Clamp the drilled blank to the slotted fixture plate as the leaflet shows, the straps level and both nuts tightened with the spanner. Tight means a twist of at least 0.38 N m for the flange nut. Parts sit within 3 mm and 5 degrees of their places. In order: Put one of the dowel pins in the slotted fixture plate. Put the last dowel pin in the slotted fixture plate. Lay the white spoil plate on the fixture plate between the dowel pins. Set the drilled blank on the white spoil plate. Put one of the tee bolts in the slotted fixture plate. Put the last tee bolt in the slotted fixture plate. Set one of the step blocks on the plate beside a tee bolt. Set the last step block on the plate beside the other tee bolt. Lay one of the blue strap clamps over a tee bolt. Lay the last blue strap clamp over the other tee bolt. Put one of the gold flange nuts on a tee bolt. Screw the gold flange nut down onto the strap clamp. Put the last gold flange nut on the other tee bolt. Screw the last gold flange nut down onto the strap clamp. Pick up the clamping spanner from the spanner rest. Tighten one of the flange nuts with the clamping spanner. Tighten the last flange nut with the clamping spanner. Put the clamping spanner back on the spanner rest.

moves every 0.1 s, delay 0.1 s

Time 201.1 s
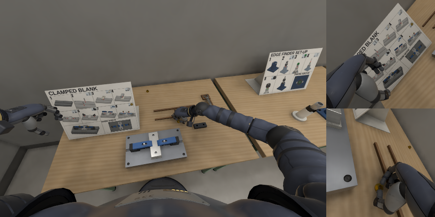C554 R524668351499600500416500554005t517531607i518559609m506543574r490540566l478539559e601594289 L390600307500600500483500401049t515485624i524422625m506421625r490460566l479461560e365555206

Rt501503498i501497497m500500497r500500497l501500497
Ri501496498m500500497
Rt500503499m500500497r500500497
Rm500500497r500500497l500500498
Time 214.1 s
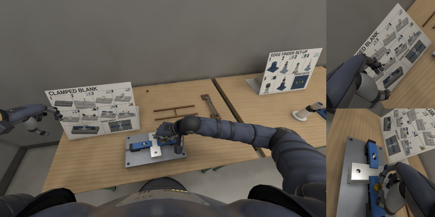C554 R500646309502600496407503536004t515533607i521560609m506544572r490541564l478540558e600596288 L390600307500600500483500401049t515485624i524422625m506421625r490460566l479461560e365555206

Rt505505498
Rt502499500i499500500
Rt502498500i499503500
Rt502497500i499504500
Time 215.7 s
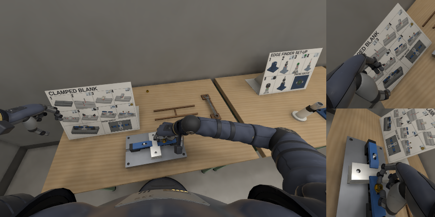C554 R500646309502600496407503536002t510534607i526558608m506544572r490541564l478540558e600596288 L390600307500600500483500401049t515485624i524422625m506421625r490460566l479461560e365555206

Rt507504497i495496497
Rt507504497i496496497
Rt506505497i496495497
Rt505505497
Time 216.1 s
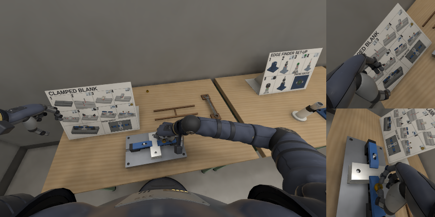C554 R500646309502600496407503536004t516533607i520560609m506544572r490541564l478540558e600596288 L390600307500600500483500401049t515485624i524422625m506421625r490460566l479461560e365555206

Rt504505498
Rt502499499i499502499
Rt502497499i499505499
Rt500497500i500505500
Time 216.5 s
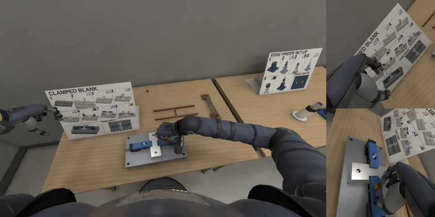C554 R500646309502600496407503536006t519532606i518562608m506544572r490541564l478540558e600596288 L390600307500600500483500401049t515485624i524422625m506421625r490460566l479461560e365555206

Rt495498500i504503500
Rt490501500i509499500
Rt488502500i511496500
Rt491503500i507495500
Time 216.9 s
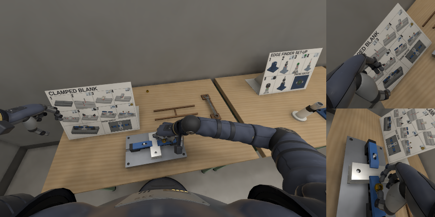C554 R500647309502600496407503536009t512530606i524564608m506544572r490541564l478540558e600596288 L390600307500600500483500401049t515485624i524422625m506421625r490460566l479461560e365555206

Rt497504500i502494499
Rt503507499i498493498
Rt505508499i496493498
Rt505505499
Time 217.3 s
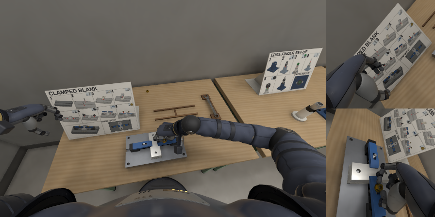C554 R500646309502600496407503536000t508536606i528557607m506544572r490541564l478540558e600596288 L390600307500600500483500401049t515485624i524422625m506421625r490460566l479461560e365555206

Rt505504499i496496499
Rt506503498i496496498
Rt507503498i495496498
Rt507503497i495496497
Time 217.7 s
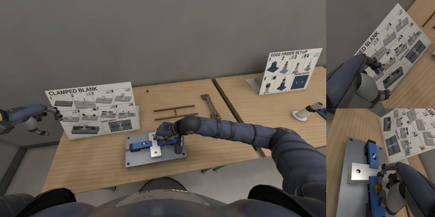C554 R499646309501600496407503536002t510534607i526558609m506544572r490541564l478540558e600596288 L390600307500600500483500401049t515485624i524422625m506421625r490460566l479461560e365555206

Rt507504497i495496497
Rt507504497i496496497
R500501499i497495497
Rt504505498
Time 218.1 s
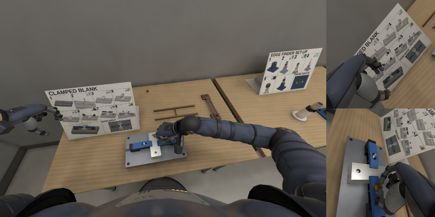C554 R500646309501600496407503536004t517533607i520560608m506544572r490541564l478540558e600596288 L390600307500600500483500401049t515485624i524422625m506421625r490460566l479461560e365555206

Rt502499500i498501500
R500501500t503498499i499504499
Rt502497500i499505500
R500501500t498498500i503503500
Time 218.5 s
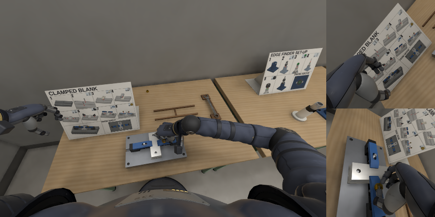C554 R500647309502600496407503536006t519532606i518562608m506544572r490541564l478540558e600596288 L390600307500600500483500401049t515485624i524422625m506421625r490460566l479461560e365555206

Rt492500500i507500500
Rt488502500i510497500
Rt489502500i509496500
Rt494503500i504495500
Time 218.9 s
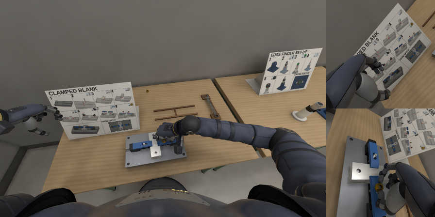C554 R500647309502600496407503536006t508532606i528562608m506544572r490541564l478540558e600596288 L390600307500600500483500401049t515485624i524422625m506421625r490460566l479461560e365555206

Rt500505499i499494499
Rt505507499i496493498
Rt506506499i496494498
hold
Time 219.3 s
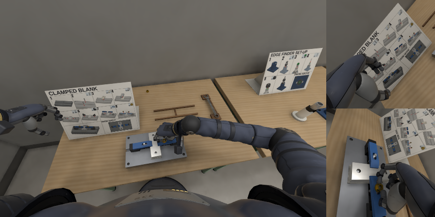C554 R500647309502600496407503536001t508535606i528558608m506544572r490541564l478540558e600596288 L390600307500600500483500401049t515485624i524422625m506421625r490460566l479461560e365555206

Rt505504499i496496498
Rt506503498i496496497
Rt507503498i495496497
Rt507504497i495496497
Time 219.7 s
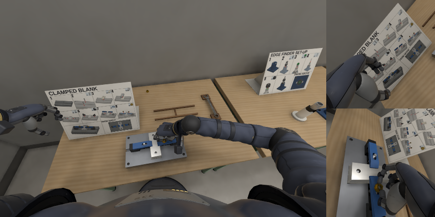C554 R500647309502600496407503536003t511534607i525559609m506544572r490541564l478540558e600596288 L390600307500600500483500401049t515485624i524422625m506421625r490460566l479461560e365555206

Rt507504497i495496497
Rt506505497i496495497
Rt505505497
Rt503499500i499500499
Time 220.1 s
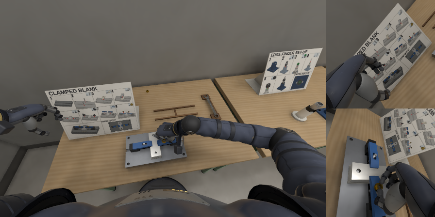C554 R500647309502600496407503536004t518533607i519560609m506544572r490541564l478540558e600596288 L390600307500600500483500401049t515485624i524422625m506421625r490460566l479461560e365555206

Rt502498499i499502499
Rt502497500i499504500
Rt499498500i501504500
Rt494499500i505502500
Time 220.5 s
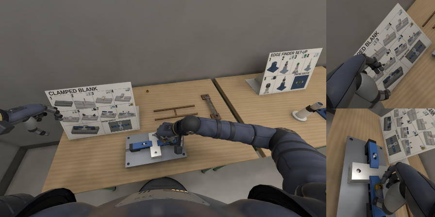C554 R500647309502600496407503536009t520530606i518564608m506544572r490541564l478540558e600596288 L390600307500600500483500401049t515485624i524422625m506421625r490460566l479461560e365555206

R500500500t489501500i509499500
Rt488502500i510496500
Rt492503500i506495500
Rt498505500i501494499
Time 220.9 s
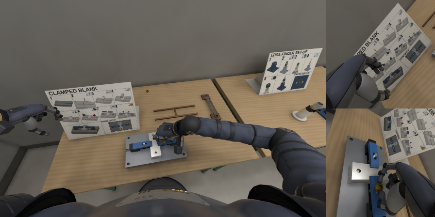C554 R500647309502600496407503536006t507532606i529561608m506544572r490541564l478540558e600596288 L390600307500600500483500401049t515485624i524422625m506421625r490460566l479461560e365555206

Rt503507499i497493498
Rt505507499i496493498
Rt505504499
Rt506503499
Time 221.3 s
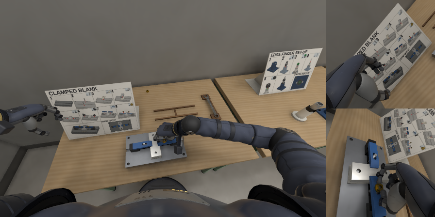C554 R500647309501600496407503536000t508536607i528558608m506544572r490541564l478540558e600596288 L390600307500600500483500401049t515485624i524422625m506421625r490460566l479461560e365555206

Rt506503498i496496497
Rt507503498i495496497
Rt507504497i494497497
Rt507504497i495496497
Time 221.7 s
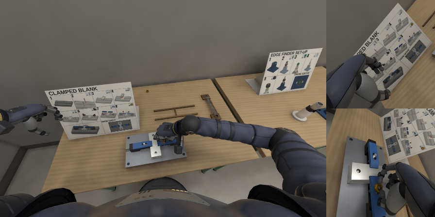C554 R500647309502600496407503536003t512534607i525559609m506544572r490541564l478540558e600596288 L390600307500600500483500401049t515485624i524422625m506421625r490460566l479461560e365555206

Rt507504497i496495497
Ri497495497
Rt504505498
Rt502499500i499501500
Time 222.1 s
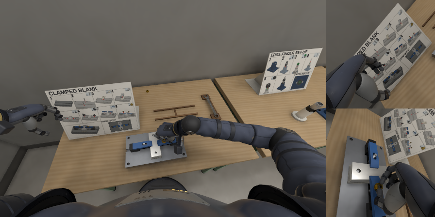C554 R500647309502600496407503536004t518533607i518560608m506544572r490541564l478540558e600596288 L390600307500600500483500401049t515485624i524422625m506421625r490460566l479461560e365555206

Rt502498500i500504500
Rt501497500
Rt496498500i503503500
Rt491500500i508500500
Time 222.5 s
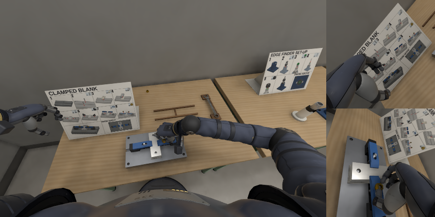C554 R500647309502600496407503536008t520530607i518564608m506544572r490541564l478540558e600596288 L390600307500600500483500401049t515485624i524422625m506421625r490460566l479461560e365555206

R500500500t488502500i511497500
Rt490503500i508496500
Rt496504499i503495499
Rt502506499i498493498
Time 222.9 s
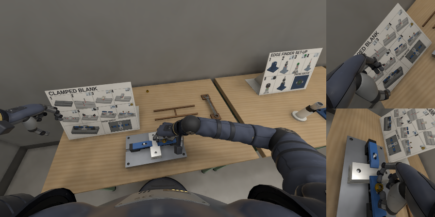C554 R500647309502600496407503536005t507532607i529561608m506544572r490541564l478540558e600596288 L390600307500600500483500401049t515485624i524422625m506421625r490460566l479461560e365555206

Rt505507499i496492498
Rt505505499i496494498
Rt505504499i496496498
Rt506503498
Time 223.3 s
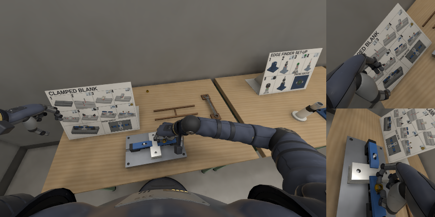C554 R500647309501600496407503536001t508535607i527557608m506544572r490541564l478540558e600596288 L390600307500600500483500401049t515485624i524422625m506421625r490460566l479461560e365555206

Rt506503498i495496497
Rt507504497i495496497
Rt507504497i495496497
Rt507504497i496495497
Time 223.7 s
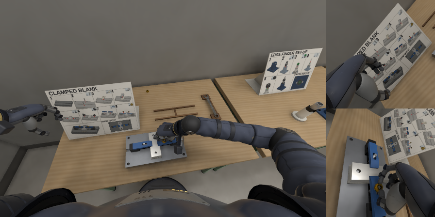C554 R500647309502600496407503536003t514534607i523560609m506544572r490541564l478540558e600596288 L390600307500600500483500401049t515485624i524422625m506421625r490460566l479461560e365555206

Rt506504497i497495497
hold
Rt502499500i498500500
Rt502498500i499503500
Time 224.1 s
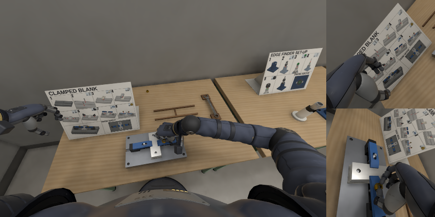C554 R500647309502600496407503536004t518533607i519560608m506544572r490541564l478540558e600596288 L390600307500600500483500401049t515485624i524422625m506421625r490460566l479461560e365555206

Rt502497500i499504500
Rt498498500i501504500
Rt493499500i506501500
R500500500t489501500i510498500
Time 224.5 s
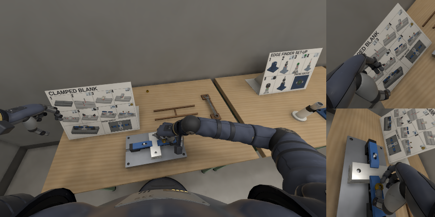C554 R500647309502600496407503536009t518530606i519564608m506544572r490541564l478540558e600596288 L390600307500600500483500401049t515485624i524422625m506421625r490460566l479461560e365555206

Rt489502500i510496500
Rt493503500i505495499
Rt499505499i500494498
Rt504507499i496493498
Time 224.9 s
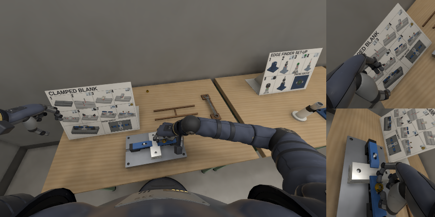C554 R500647309502600496407503536005t507532606i529560608m506544572r490541564l478540558e600596288 L390600307500600500483500401049t515485624i524422625m506421625r490460566l479461560e365555206

Rt505507498i496493498
Rt505504499i497495499
Ri496496498
Rt506504498
